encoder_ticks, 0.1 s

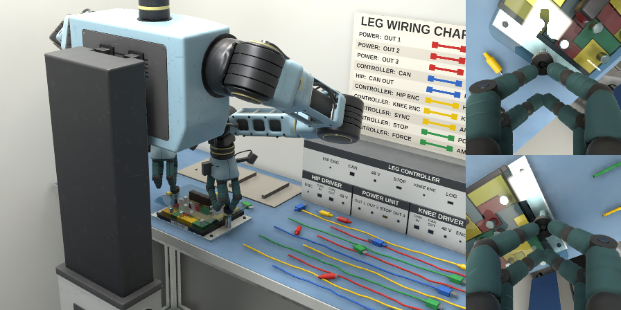R joints 61 16 -104 111 -125 82 37, 271 13 73, 2 -1 -100, -43 -90 0, 9, tips 16 -12 129, 19 13 129, -19 5 128, -19 -5 127. L joints 76 64 -123 134 -130 64 -62, 268 213 73, 2 -1 -100, -80 -60 -1, 8, tips 21 11 129, 19 -13 130, -19 -5 128, -19 5 128. Torso joints 852. Base. Camera -854 -944 787, 72 59 -37, 64 -77 1
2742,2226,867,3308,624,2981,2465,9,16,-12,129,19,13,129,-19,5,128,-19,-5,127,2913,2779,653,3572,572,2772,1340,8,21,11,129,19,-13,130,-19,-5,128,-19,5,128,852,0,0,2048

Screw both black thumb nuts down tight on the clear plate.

2724,2226,870,3291,621,2967,2490,0,19,7,120,19,-16,112,-19,-17,114,-19,16,113,2907,2755,652,3546,583,2764,1325,0,19,-3,123,19,11,119,-19,11,118,-19,-11,118,850,0,0,2048
